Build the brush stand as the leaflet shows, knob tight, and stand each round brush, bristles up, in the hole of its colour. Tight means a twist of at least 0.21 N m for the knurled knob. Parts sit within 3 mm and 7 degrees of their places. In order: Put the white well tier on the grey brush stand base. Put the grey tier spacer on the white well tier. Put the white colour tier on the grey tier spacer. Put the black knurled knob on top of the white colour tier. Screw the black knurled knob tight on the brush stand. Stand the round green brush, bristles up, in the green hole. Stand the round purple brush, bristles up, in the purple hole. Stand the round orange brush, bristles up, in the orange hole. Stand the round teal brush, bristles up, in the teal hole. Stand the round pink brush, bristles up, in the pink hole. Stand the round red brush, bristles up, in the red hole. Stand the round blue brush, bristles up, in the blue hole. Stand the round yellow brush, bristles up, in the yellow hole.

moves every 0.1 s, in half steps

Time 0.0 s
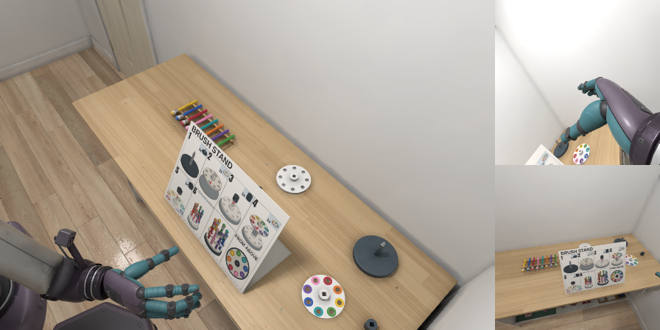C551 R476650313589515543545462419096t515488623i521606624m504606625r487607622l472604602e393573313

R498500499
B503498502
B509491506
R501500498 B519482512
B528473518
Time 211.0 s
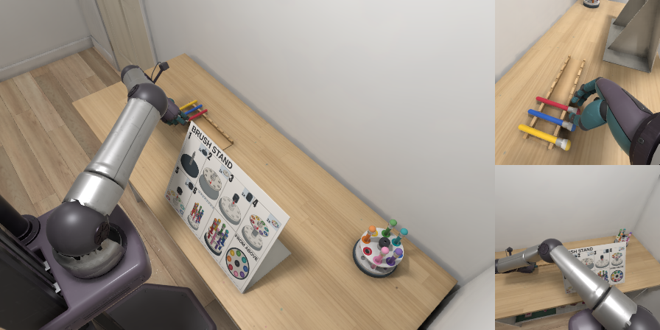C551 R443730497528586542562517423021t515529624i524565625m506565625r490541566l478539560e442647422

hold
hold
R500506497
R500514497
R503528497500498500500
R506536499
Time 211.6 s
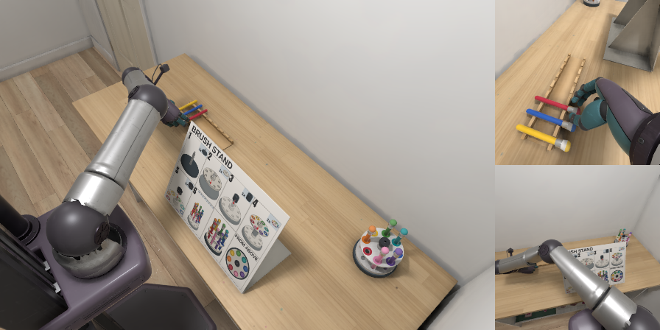C551 R444733497528586542562517423021t515529624i524565625m506565625r490541566l478539560e442648422

R507536501
R504530501
R503518500
hold
hold
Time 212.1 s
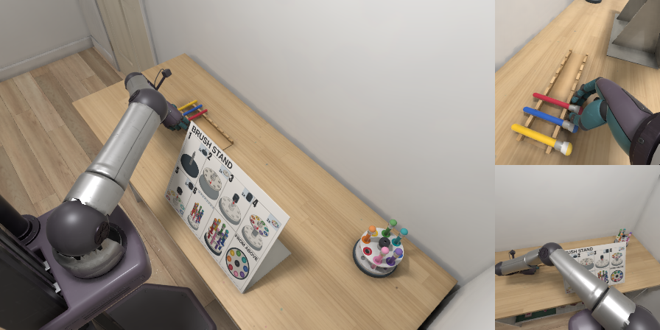C551 R444738497528586542562517424021t515529624i524565625m506565625r490541566l478539560e441652422

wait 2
Rt500504500i500495500m500496500
hold
Rt500504500i500495500m500496500
Rt500501500i500495500m500495500
Ri500499500m499500500
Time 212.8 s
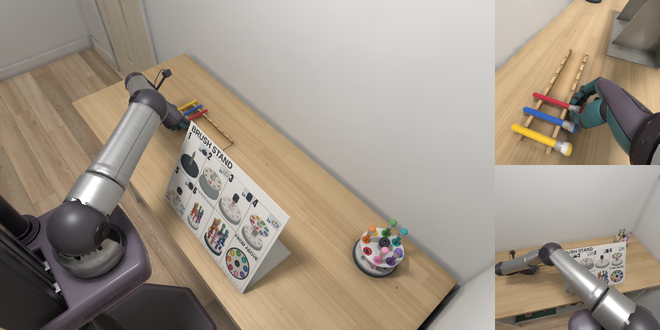C551 R444738497528586542562517424014t515531625i524559626m507561625r490541566l478539560e441652422

Rt501507498i499497499m500498499r500500499l500501499
Rt501515496i499495498m500496498r500500497l501500497
Rt502518494i498492497m500493497l501501497
R500496497t501516495r500500497
R500490497t501516495i498491497m499491497r500500497l501501498
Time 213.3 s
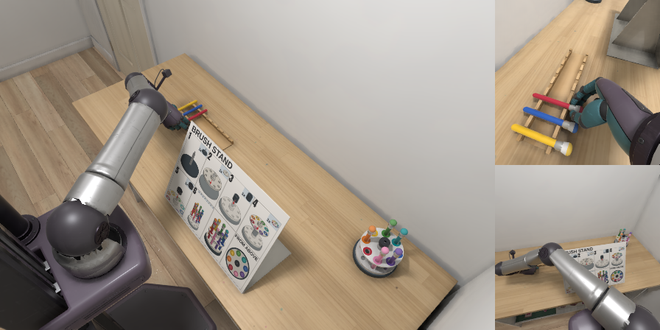C551 R444738497528586542562517424011t515534624i523559626m507561625r490541563l479540557e441652422

R501478496l500500498
R505462494500500503500r500500497l500500498
R515448484497500507500
R532438470493500515500i499491497r500501497l500501498
R557438446487496526500
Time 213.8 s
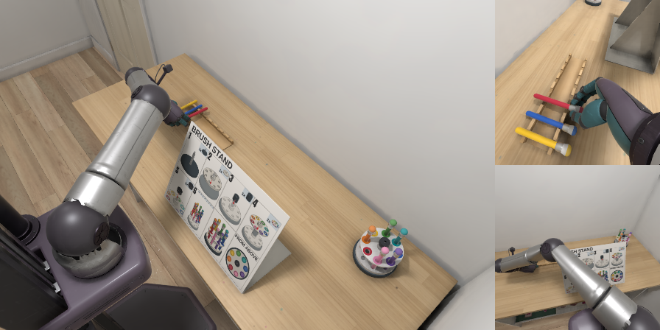C551 R446732496525588541562518424011t515533624i523559625m506560625r490541559l479540554e445646421

R583446423484494536500
R607454404480490540500t502517494r500501498l500501498
R620462391477484541500
R625466385475480537500e635458394
R628468380476476529500e620462391
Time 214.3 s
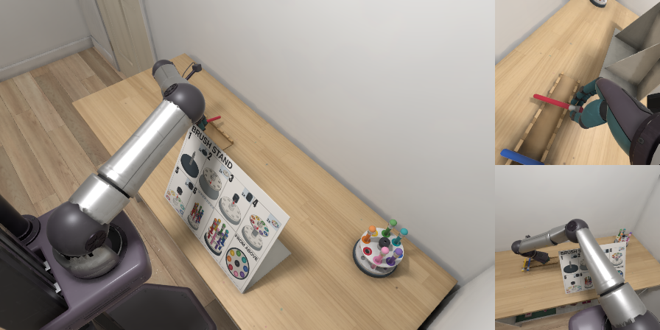C551 R464723479500595530562524425011t515534624i523558625m506560625r490542556l478542551e471634405

R628468380475472524500e602464390
R628468380476470517500e586464392
R628466380476468514500
R626466380477466509500
R627466382477464507500
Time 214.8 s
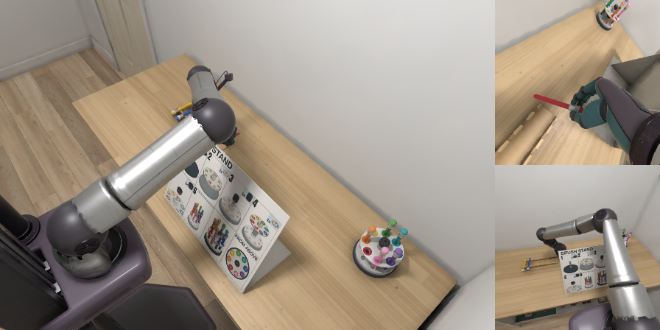C551 R488717455484598514573521435011t515534624i523558625m506560625r490542556l478542551e488627384

R626466380475464503500
R627466382474464500500
R626466380476464498500
R624466382474464497500
R624466382473466496500e514472419
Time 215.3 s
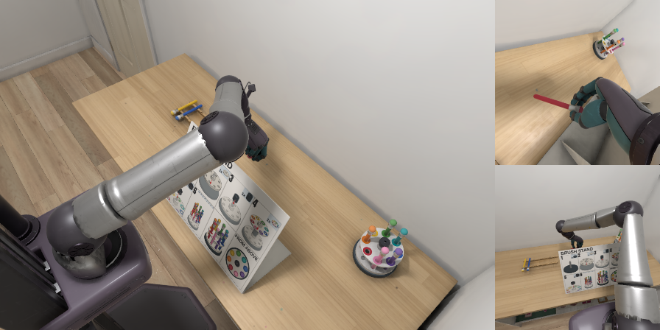C551 R512711432482598494587513452011t515534624i523558625m506560625r490542556l478542551e493619366

R623466384473466496500
R623466384471466494500
R623466384469468493500
R623466384468468492500
R625466385467470493500
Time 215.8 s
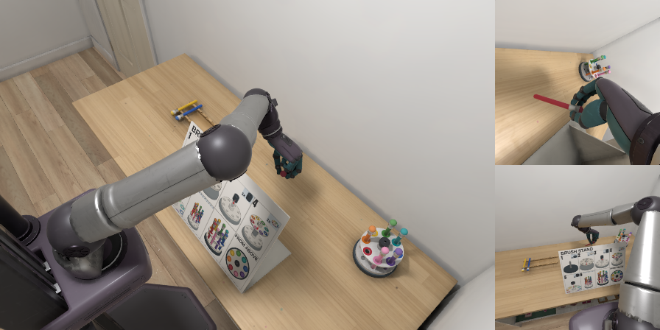C551 R536705409488595471596503471011t515534624i523558625m506560625r490542556l478542551e494614352

R625468385464472494500
R625468385462474493500
R623470386459476493500e508506471
R623470386457480496500
R625472388454484499500
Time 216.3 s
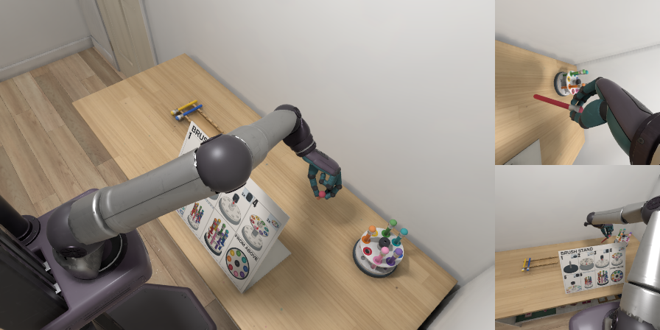C551 R560699386498585447599495488011t515534624i523558625m506560625r490542556l478542551e495613345

R626476389451488504500
R625480390448492507500
R618486400448498510500
R602494413451500512500
R579500435461502510500t501516495m500491496r499501500
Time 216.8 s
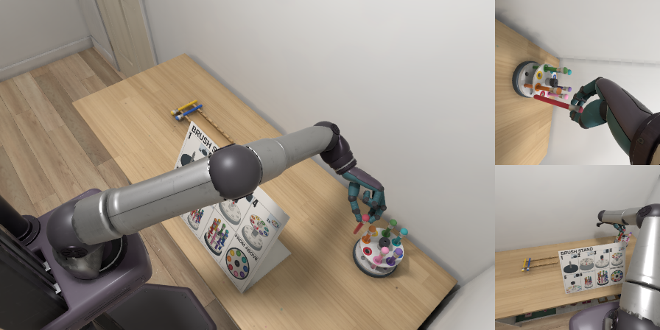C551 R584695365497563423600498494011t515534624i523558625m506560625r490542556l478542551e499623348

R552506455472502509500
R529508474
hold
R504502495497500500500
hold
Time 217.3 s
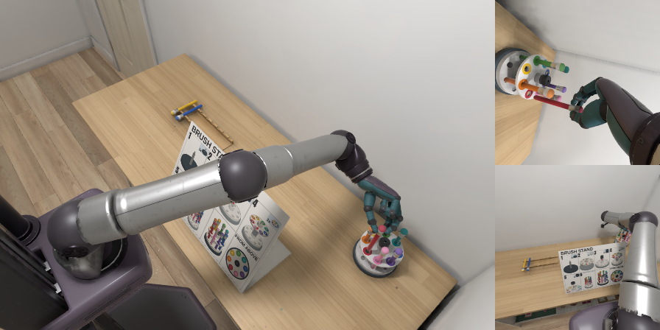C551 R591695358494553416600501493011t515533624i523558625m506560625r490543556l478542551e501630352

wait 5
R497498500
hold
hold
R497500500
R497500500504500498500
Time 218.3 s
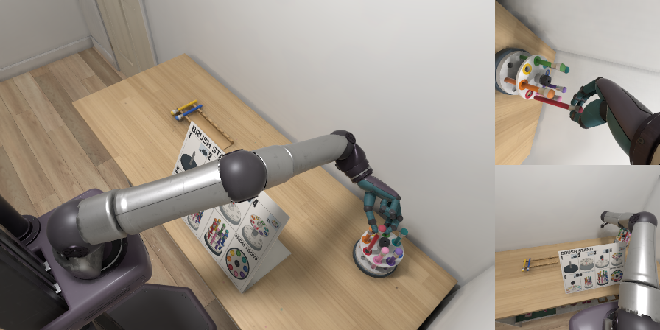C551 R591696359494553416600501493011t515533624i523558625m506560625r490543556l478542551e501630352

R500504500
R500506500504500498500
R498510499
R498514499503500500500
R498514499
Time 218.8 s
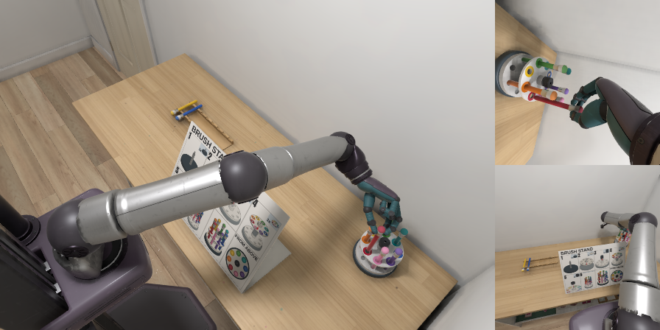C551 R591698359494555417600501493011t515533624i523558625m506560625r490543556l478542551e502631352

R498514499
R498514499
R498514499
R497514497
R497514497
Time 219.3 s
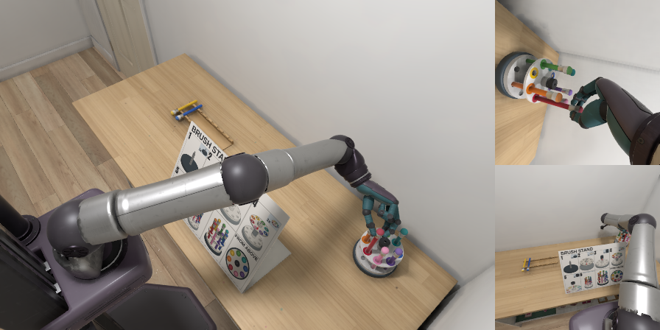C551 R591701359494556417600501493011t515533624i523558625m506560625r490543556l478542551e502633352

R496514499
R497514500
R497514500
R498514499
R498514499
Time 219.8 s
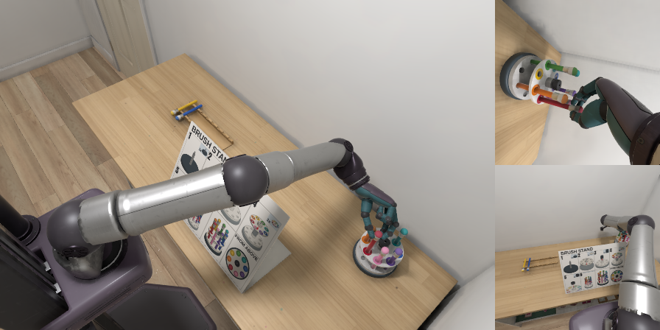C551 R591704359494555417600501493011t515533624i523558625m506560625r490543556l478542551e503634352

R498514499
R498514499
R497514497
R497514497
R496514499
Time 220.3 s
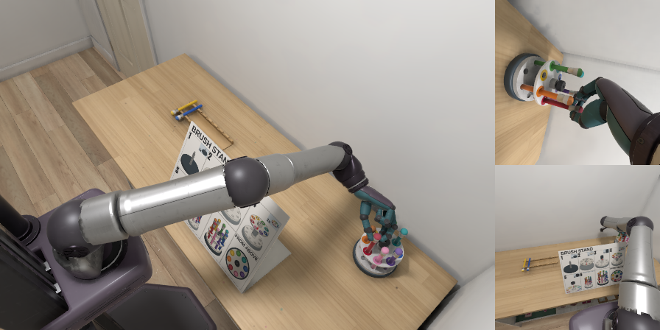C551 R591707359494555417600501493011t515533624i523558625m506560625r490543556l478542551e503636352

R497514500
R497514500
R498514499
R498514499
R498514499
